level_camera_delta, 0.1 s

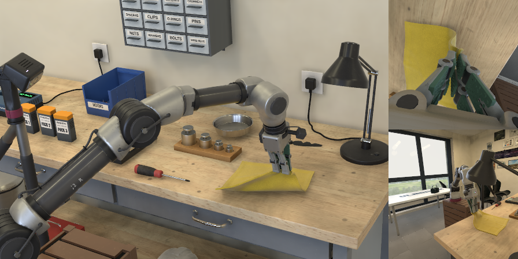R 191 936 1691, 14 97 21, -49 25 -83, 4. Camera 1942, -3 43 90, 100 7 0

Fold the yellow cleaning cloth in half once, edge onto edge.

R514499521512493489502
